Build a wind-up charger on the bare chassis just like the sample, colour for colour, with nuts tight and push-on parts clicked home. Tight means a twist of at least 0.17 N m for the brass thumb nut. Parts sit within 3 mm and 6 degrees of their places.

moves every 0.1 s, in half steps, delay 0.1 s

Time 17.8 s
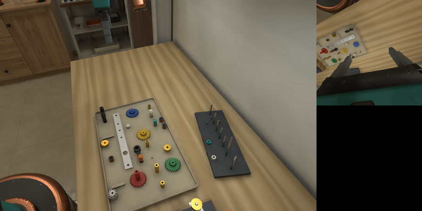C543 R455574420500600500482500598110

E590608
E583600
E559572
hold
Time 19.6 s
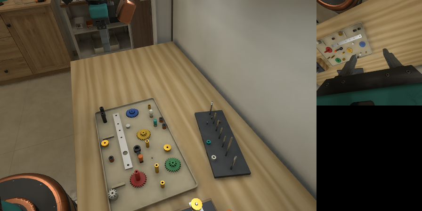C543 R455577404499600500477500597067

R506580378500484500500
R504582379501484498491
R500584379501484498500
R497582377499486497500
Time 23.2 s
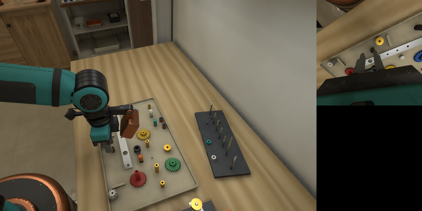C543 R456635347500600500493500600024

R496512512500526500500
R496508506502516500500
hold
R498500500
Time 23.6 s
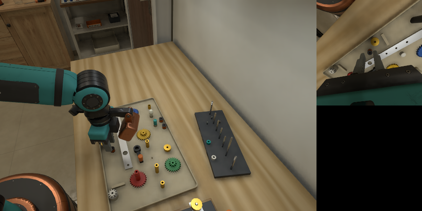C543 R455637349500600500507500600024

hold
hold
R500508500
R502520502
R500528500
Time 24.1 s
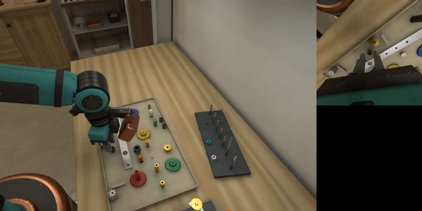C543 R455638349500600501508499600024

R500528500
R498522498
R498516500
hold
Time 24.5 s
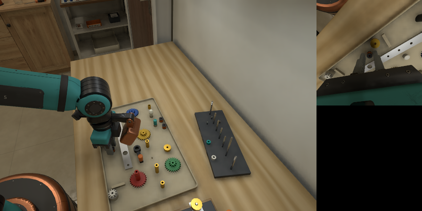C543 R456642349499600501508499600024

hold
hold
R498498500498500500476
hold
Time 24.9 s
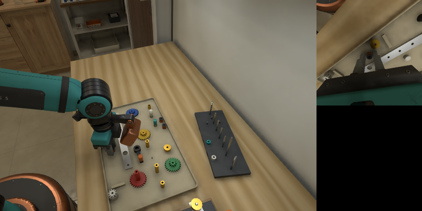C543 R456643349500600501508499600024

hold
hold
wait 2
R502482498
R508462499502502498500
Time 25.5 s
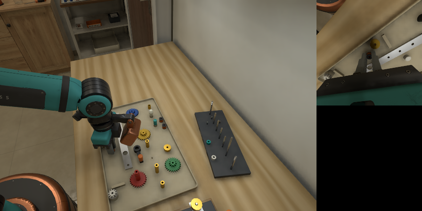C543 R456643349499600500508500600015

R522436504502506498500
R537420511500510500500
R564412522500514500500
R588414531500520500500
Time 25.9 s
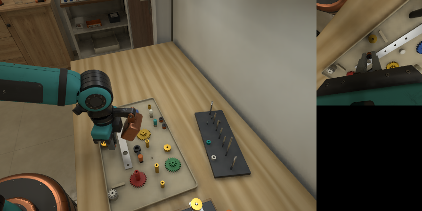C543 R459635349500600501510499599015

R607422537500524500500
R617432539500526500500
R622444542500526500500
R625454543500526500500
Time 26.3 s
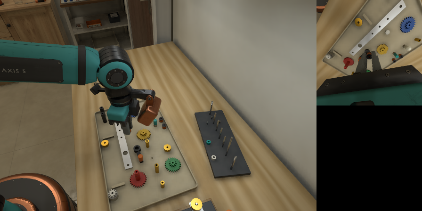C543 R474623355500600500522500598015

R628458547500526500500
R629460546500526500500
R628460545500526500500
R624458542499526498500
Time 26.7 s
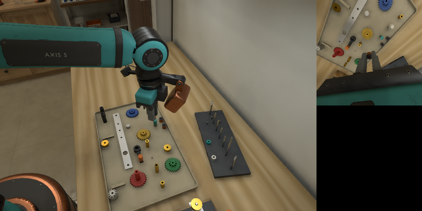C543 R494615362499600500536500593015

R622458541501526497500
R621458540501526497500
R621462543502526499500
R622466546500524500500
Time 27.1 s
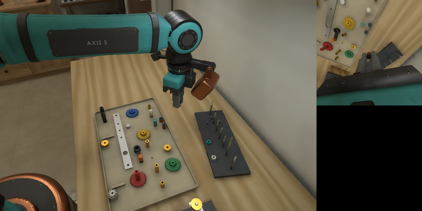C543 R517608369500600500550500586015

R626472545500524500500
R626482542500522500500
R607518534500516500500
R580558527500510500500
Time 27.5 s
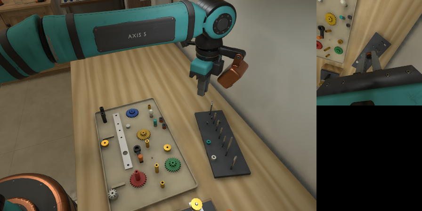C543 R534604376500600500560500580015

R546596520
R523616512
R508620504
R503614497
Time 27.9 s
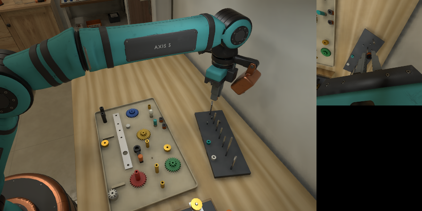C543 R545616380500600500563500577015

R499596496
R497574497
R497544497
hold
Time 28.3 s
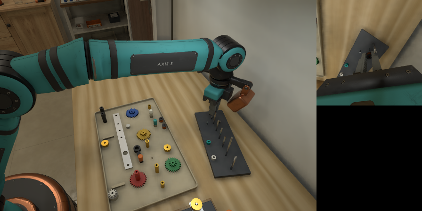C543 R545633380500600500564500577015

hold
hold
hold
R498500501
R498500504
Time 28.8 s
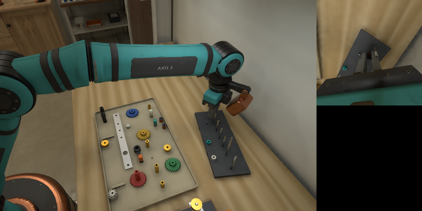C543 R545636380500600500564500577015

R498502504
R498502504
hold
R498502501
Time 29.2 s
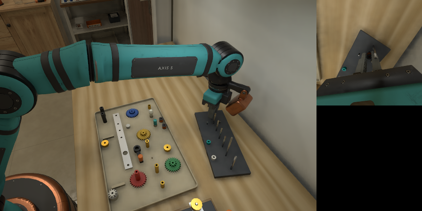C543 R545637380500600500564500577015

R497504500
R497508500
R499508498
R499504498502500499500
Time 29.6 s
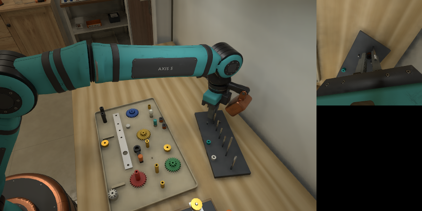C543 R545638381500600500564500577015

hold
hold
hold
R499502498
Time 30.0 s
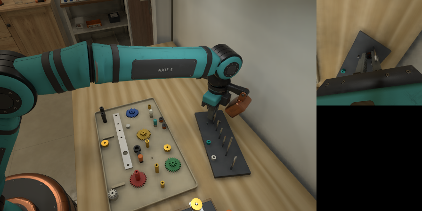C543 R545639381500600501564499577015

R499506498
R499510498
R497512500
hold
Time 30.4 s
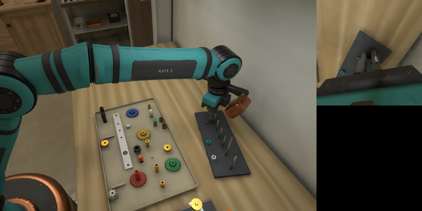C543 R545640381500600501564499577015

hold
hold
R499498498
R497494500
R497492500
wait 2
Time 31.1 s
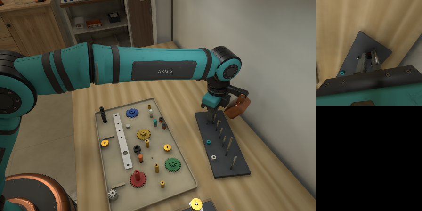C543 R545640381500600501564499577015

R497492500500500500514
R497492500500500500507
hold
hold
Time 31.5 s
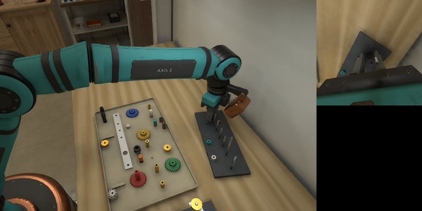C543 R545640381500600501564499577022

hold
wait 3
R500482497
R499464496
R499432496
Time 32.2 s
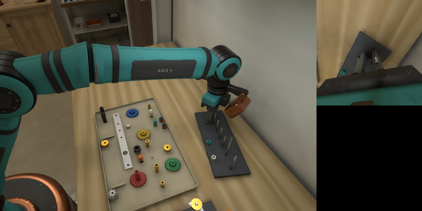C543 R545640381500600501564499577022

R496408495
R493384495
R485376494500498500500
R454396494500486500500
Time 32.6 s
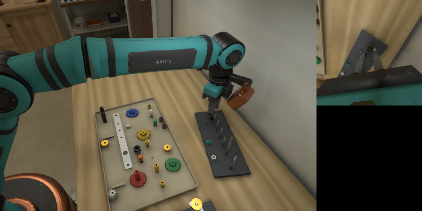C543 R545625380500600501564499577022

R417426493500472500500
R390460493500462500500
R377482491500456500500
R375498491500452500500
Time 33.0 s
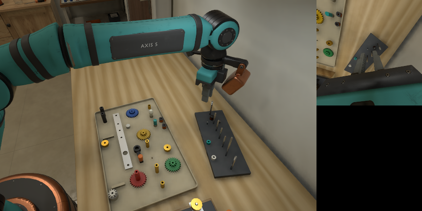C543 R535614379500600501554499584022

R374506489500452500500
R377516488500452500500
R381526487500452500500
R385536489500450500500
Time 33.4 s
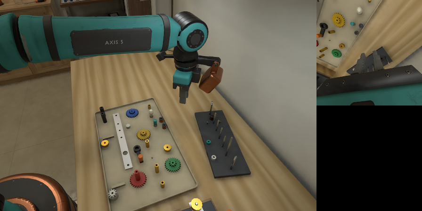C543 R515615378501600501531499595022

R392546490500452502500
R407560492500454502500
R427572492500460502500
R452572494500470500500
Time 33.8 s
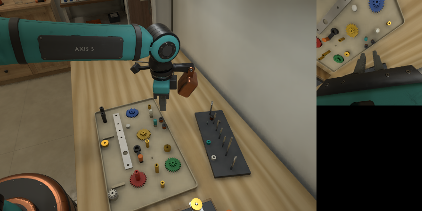C543 R497623376500600501501499600022

R472560496500482500500
R486540497
hold
hold
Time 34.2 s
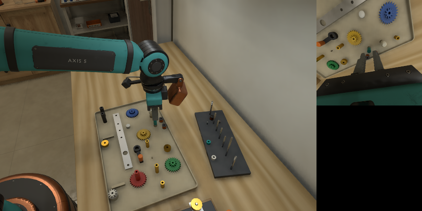C543 R492633376500600500491500600022

hold
hold
R498508498
R496518498
R496528498
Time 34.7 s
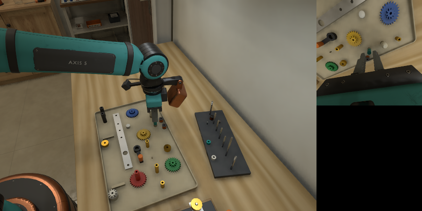C543 R492634376500600500491500600022

R496530498
R498524500
R498514500
hold
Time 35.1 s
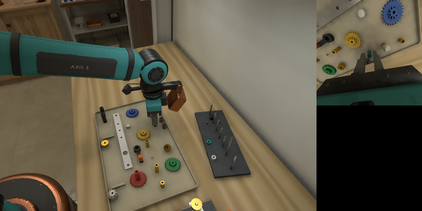C543 R492638376500600500491500600022

hold
hold
R498498500500500500478
hold
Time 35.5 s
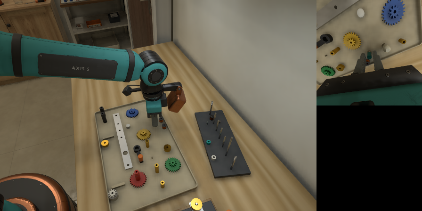C543 R492639376500600500491500600022

hold
hold
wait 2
R500480498
R505464494
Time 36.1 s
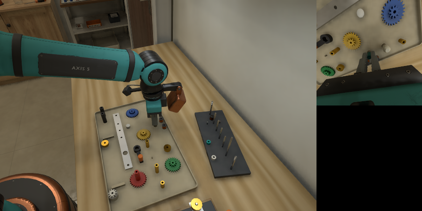C543 R492639376500600500491500600012

R525448486500498500500
R551442474
R580450459500496500500
R602462446500494500500
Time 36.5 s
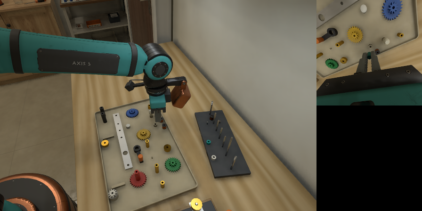C543 R496632374500600500490500600012

R615476437500492500500
R622486433500492500500
R623494434500492498500
R622500435
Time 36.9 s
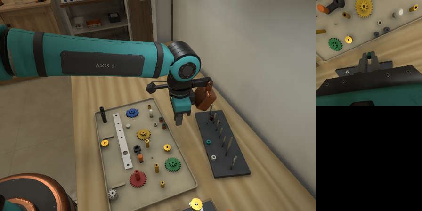C543 R515628364499600501486499599012

R614510440500494498500
R600518444498494500500
R571526459
R545530471
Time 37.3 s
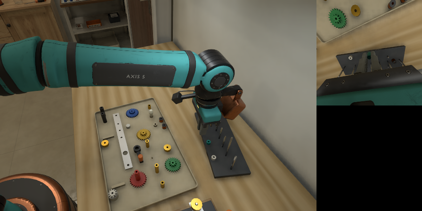C543 R533630355499600501483499599012

R523522484500498498500
hold
hold
hold
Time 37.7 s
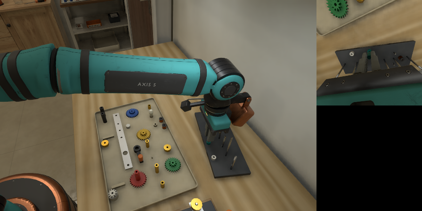C543 R537634352500600500482499598012

hold
R498502500
R498504500
R498508500
R498510500
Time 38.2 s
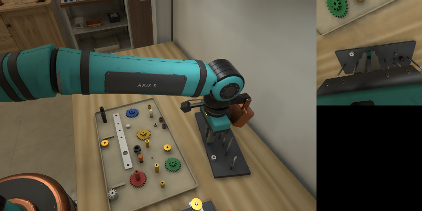C543 R537635352500600501482499598012

R498508498
hold
hold
R498506498
R498510498
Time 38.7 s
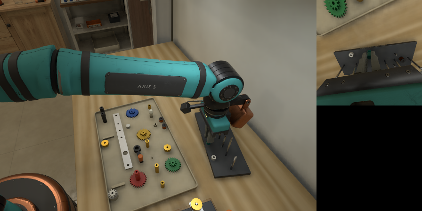C543 R537636352500600501482499598012

R500512498
R501514496
R501512496
hold
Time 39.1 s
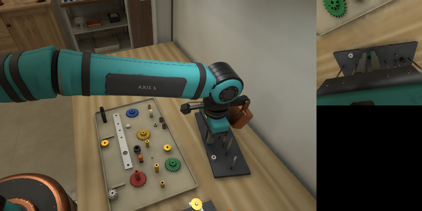C543 R537637352500600501482499598012

hold
R501500496
R501496496
R501494496
hold
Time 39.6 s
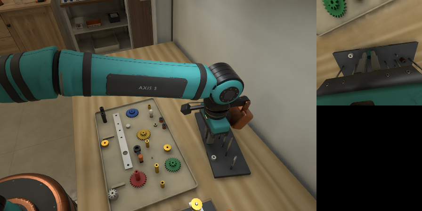C543 R537637352499600501482499598012

hold
R501494496498500498514
R501494496498500498507
hold
hold
